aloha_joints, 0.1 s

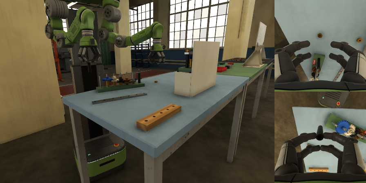R joints -18 -37 91 63 108 161 18, 409 -92 1048, 0 -1 -100, -31 95 -1, 13, tips 19 -15 132, 18 14 131, -18 7 128, -18 -7 128. L joints 33 -29 85 55 123 144 -86, 395 404 1005, 0 0 -100, 100 7 0, 50, tips 18 33 132, 18 -33 132, -18 -32 132, -18 33 131. Torso joints 809. Base. Camera 1320 -308 1118, -83 48 -27, 51 86 -3
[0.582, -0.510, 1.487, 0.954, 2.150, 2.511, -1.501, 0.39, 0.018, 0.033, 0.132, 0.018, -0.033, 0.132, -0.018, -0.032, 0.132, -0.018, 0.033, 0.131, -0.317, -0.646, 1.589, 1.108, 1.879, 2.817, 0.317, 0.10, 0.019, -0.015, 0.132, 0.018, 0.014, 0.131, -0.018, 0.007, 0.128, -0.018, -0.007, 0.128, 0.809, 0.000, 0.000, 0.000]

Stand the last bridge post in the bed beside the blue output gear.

[0.583, -0.509, 1.483, 0.956, 2.151, 2.510, -1.500, 0.40, 0.018, 0.033, 0.132, 0.018, -0.033, 0.132, -0.018, -0.033, 0.132, -0.018, 0.033, 0.132, -0.362, -0.640, 1.589, 1.106, 1.870, 2.833, 0.351, 0.00, 0.019, -0.010, 0.129, 0.018, 0.006, 0.127, -0.018, 0.007, 0.127, -0.018, -0.007, 0.128, 0.809, 0.000, 0.000, 0.000]
